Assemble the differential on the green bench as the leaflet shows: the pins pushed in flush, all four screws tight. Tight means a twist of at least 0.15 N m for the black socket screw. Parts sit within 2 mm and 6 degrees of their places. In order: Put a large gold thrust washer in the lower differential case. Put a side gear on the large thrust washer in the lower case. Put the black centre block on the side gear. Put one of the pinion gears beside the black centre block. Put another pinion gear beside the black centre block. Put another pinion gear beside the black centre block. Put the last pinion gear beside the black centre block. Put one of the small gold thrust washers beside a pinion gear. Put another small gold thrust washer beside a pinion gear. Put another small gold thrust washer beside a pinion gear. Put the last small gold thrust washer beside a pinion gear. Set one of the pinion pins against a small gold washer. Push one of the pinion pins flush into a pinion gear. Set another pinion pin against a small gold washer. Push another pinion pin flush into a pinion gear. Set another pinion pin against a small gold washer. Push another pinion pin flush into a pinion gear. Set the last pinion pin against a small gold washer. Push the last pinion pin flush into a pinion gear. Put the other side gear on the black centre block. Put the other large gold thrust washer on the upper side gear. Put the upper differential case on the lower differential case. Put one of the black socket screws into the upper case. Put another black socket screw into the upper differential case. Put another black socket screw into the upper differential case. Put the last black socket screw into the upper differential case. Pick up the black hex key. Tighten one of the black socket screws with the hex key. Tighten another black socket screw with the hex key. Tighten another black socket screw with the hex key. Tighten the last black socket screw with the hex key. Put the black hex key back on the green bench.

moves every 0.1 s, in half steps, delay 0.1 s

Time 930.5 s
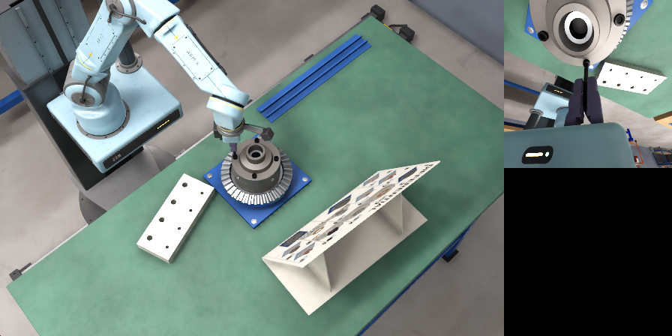C560 R472819445500600500485500401005e418737498

R500504500500568500500
R498504502498568498500
R498504502498566498500
R500504500500568500500
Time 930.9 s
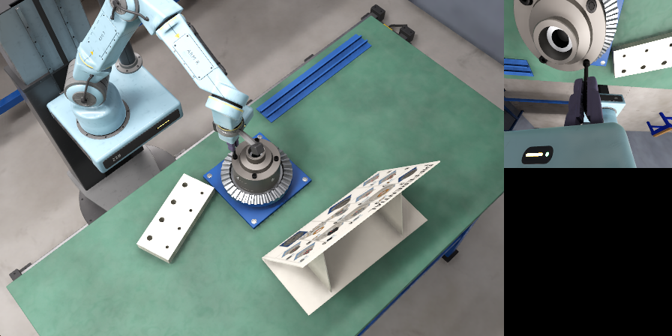C560 R471819446501600500438500421005e419738501

R500504500500568500500
R500504502498566500500
R500504502498566500500
R500502502500568500500
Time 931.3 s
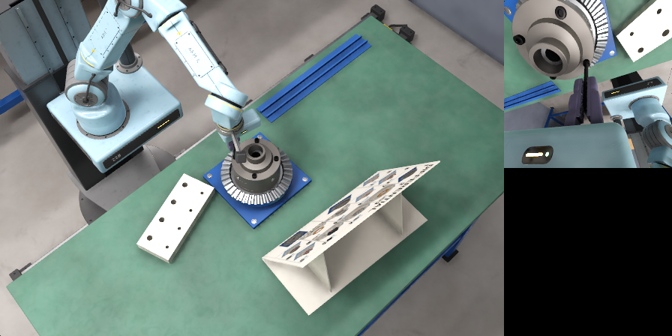C560 R471819446500600500408500462005e421739504

R500504502500568500500
R500504500500566500500
R500504500500566500500
R502504500500568502500
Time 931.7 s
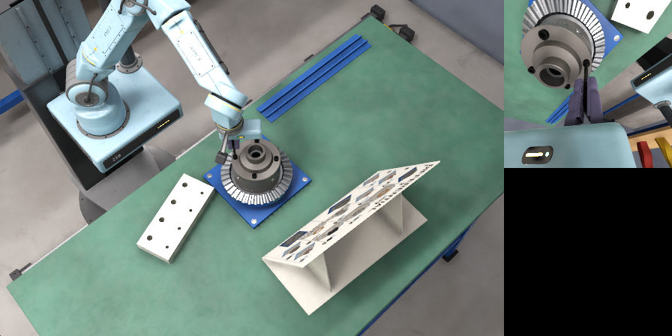C560 R471819446501600501401501512005e424741507

R502504502498568502500
R502504502498566500500
R502502502498566500500
R502504500500566500500
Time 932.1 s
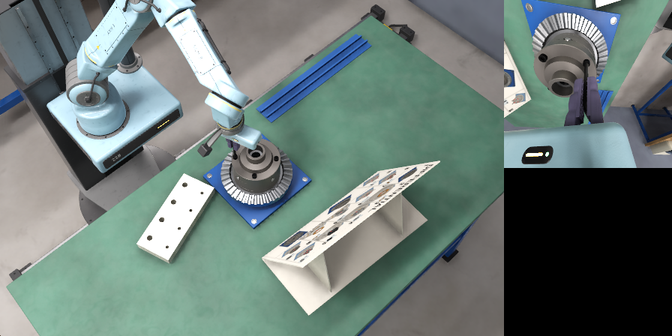C560 R472819446500600500419500559005e427743510

R502504500500568500500
R502504500500566500500
R502504500500566502500
R502502500500560502500
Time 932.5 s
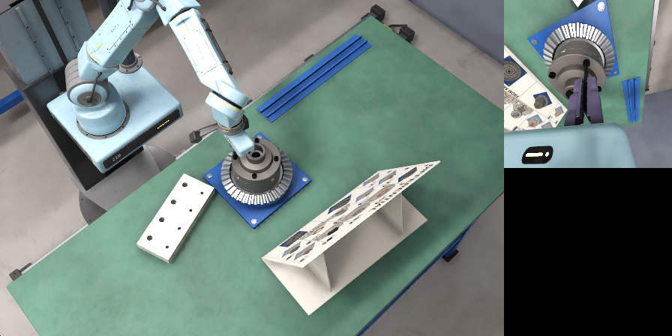C560 R472819447500600500458500591005e430745513

R502504500500548500500
R502504500498528500500
hold
R500504500500502500500
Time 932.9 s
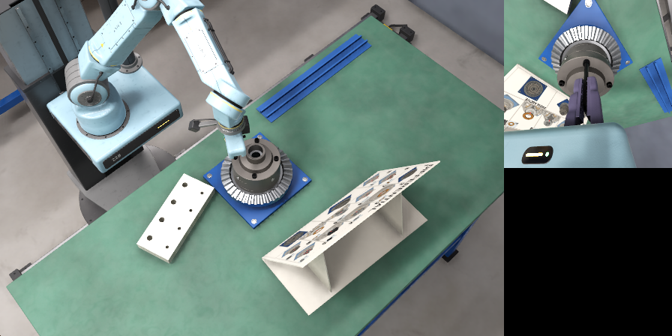C560 R472819447500600500481500598005e431747514

hold
R500500500
R500498500
R500494500
R500490500
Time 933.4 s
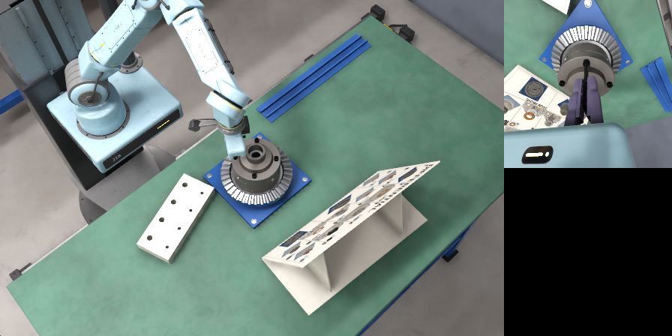C560 R472819447500600500481500598005e431747514

R502488500
R502492500
hold
R498500500500492500500
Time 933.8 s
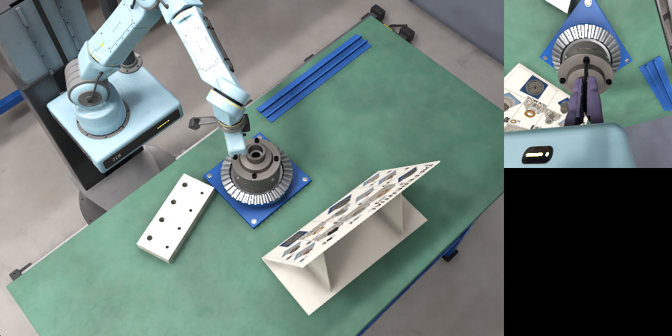C560 R472817447500600500481500598005e430746514

R498502500500478500500
R498500500500456500500
R498498500500436500500
R498498500500420500500
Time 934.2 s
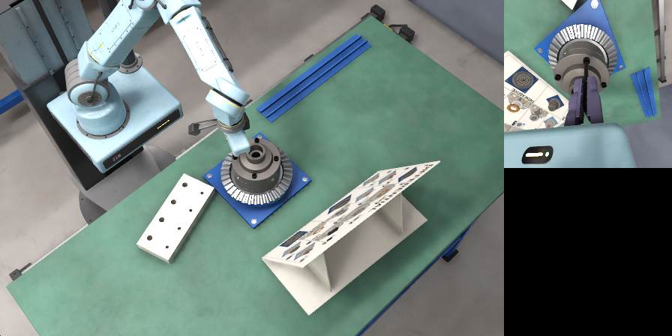C560 R472817447500600500451500587005e428744512

R498500498500410500500
R498502498500406500500
R498500500500404500500
R498500498500404500500
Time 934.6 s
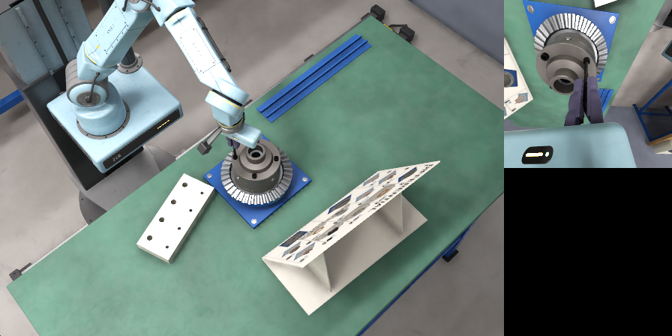C560 R471817446500600500406500534005e425741508

R498500498500404500500
R498500498500404498500
R500500498500402498500
R502500496500402500500
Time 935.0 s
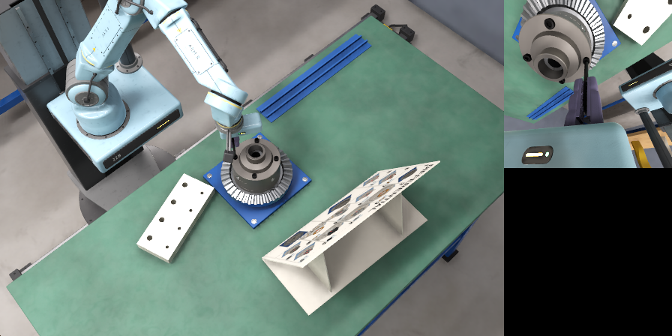C560 R471817446501600500408501461005e420738504

R504500498500404500500
R502500498500404500500
R502500498500404500500
R502500498500404500500
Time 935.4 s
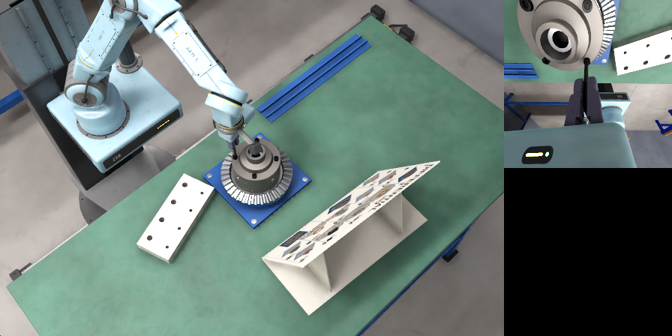C560 R472817446501600500459500409005e417737499

R502498500500404500500
R502500500500404502500
R502502500500404502500
R502502500500402500500
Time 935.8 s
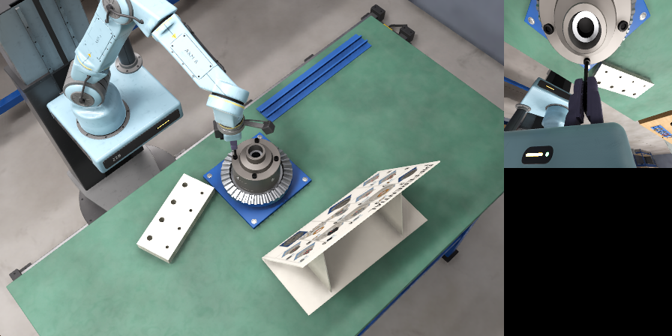C560 R472817446500600500531500405005e415736495

R502500502500402500500
R502498502500402500500
R500498502500404500500
R500500500500404500500
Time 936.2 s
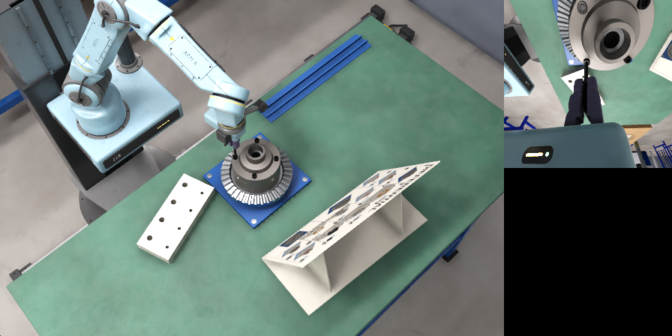C560 R473817446500600500582500443005e413735492

R502500502500402502500
R502498502500404502500
R500498502500404500500
R500500502500410500500
